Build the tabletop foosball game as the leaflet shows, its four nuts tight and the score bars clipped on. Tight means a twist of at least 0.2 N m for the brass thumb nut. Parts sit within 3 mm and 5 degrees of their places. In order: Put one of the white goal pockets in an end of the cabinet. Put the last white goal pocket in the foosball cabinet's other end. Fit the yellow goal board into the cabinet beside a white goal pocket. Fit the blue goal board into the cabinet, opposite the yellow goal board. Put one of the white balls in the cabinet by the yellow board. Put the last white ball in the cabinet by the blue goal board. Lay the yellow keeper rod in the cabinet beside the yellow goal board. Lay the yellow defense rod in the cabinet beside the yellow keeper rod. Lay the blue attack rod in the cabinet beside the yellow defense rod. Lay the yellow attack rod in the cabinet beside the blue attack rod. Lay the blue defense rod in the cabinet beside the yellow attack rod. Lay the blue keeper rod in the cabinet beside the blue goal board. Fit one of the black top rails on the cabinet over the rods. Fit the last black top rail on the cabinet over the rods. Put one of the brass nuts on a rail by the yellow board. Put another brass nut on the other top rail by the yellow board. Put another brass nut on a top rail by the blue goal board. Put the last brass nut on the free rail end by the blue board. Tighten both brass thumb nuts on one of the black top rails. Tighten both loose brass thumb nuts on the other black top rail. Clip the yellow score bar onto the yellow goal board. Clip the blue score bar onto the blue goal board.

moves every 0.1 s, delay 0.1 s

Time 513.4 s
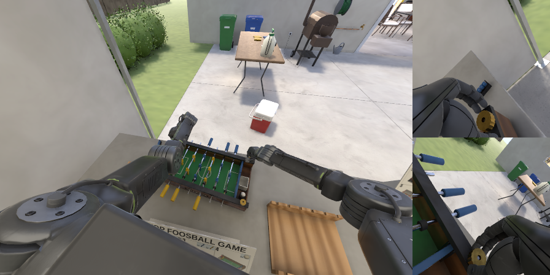C548 R560663354500600500499500600018t512523604i520552606m505554605r492536547l482536543e592585271 L455662393500600500597500477038t512486605i520436605m505435605r492467555l482467550e465600314

L501498498500501500500t500495500i500505500m500504500
L501498498500503500500
L501499498500504500500t500495500i500506500m500504500
L500499497500504500500t500495500i500506500m500504500
L500499497500504500500t500496500i500506500m500504500
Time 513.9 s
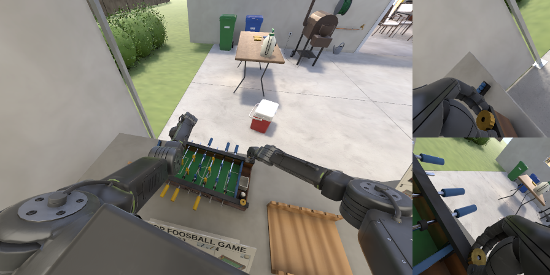C548 R560663354500600500499500600018t512523604i520552606m505554605r492536547l482536543e592585271 L455662393500600500597500475028t512481605i520441605m505440605r492467555l482467550e465601313

L500499497500505500500t500496500i500506500m500504500
L500498498501506500500t500495500m500504500
L500498498501510500500t500500499i499501500m500504501
L500499498500525500500i499500499m500505500
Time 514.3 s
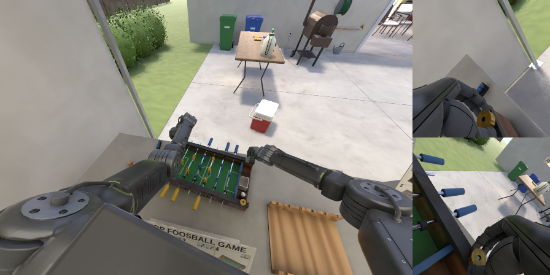C548 R560663354500600500499500600018t512523604i520552606m505554605r492536547l482536543e592585271 L455662393500600500595500469021t513478605i521445606m505444605r492467555l482467550e464604311

Rt502514496i498491497 L501499498500542500500t500494499i499505499m500501500
L501499498500555500500t501488498i499508498m500502498r500499498l500500499
L500499498501561500500t501484496i499510497m500505497r500500497l501500498
L500499498501563500500t501484496i499511497m500507497e452519475
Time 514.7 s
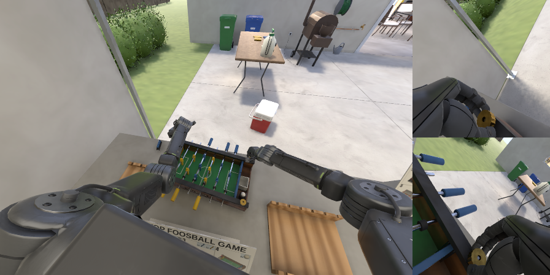C548 R561663355500600500499500600018t513523604i520552606m505554605r492536547l482536543e592585271 L455662393500600499572499431019t513477604i520445606m505445605r492466554l482467549e459613303

L500498498501563500500r500500498l501500498
L501498498501563500500t502485496m500506498r500500498l500500498
L501498498501563499500r500500498l500500498
L501498498500563499500
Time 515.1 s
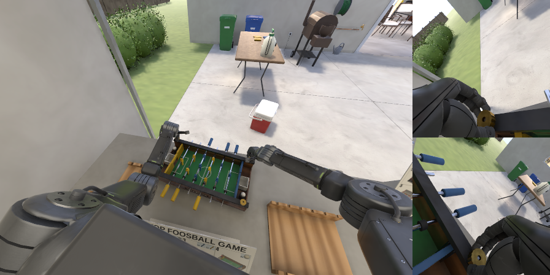C548 R561663355500600500499500600018t513523604i520552606m505554605r492536547l482536543e592585271 L455663393499600499510499401018t512476604i521446606m505446605r492466551l482467547e444618296

L501498498500563498500t503485496r500500498l500500498
L501498498500563498500
L501497498500560498500
L501497498501543498500t505485496r500499498l500499499
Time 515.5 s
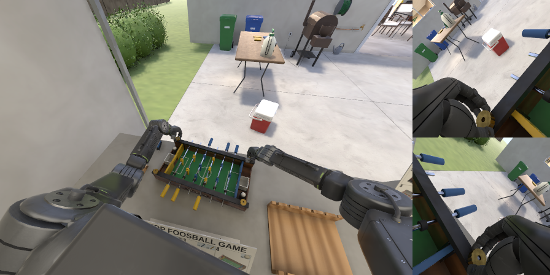C548 R561663354500600500499500600018t513523604i520552606m505554605r492536547l482536543e593585271 L456663392499600499443499418018t510476604i521447606m505446605r492466549l482467545e432611300

hold
L501497498501509499500t506484495i498510497l500499499
hold
Lm500505498r499499499l500499499
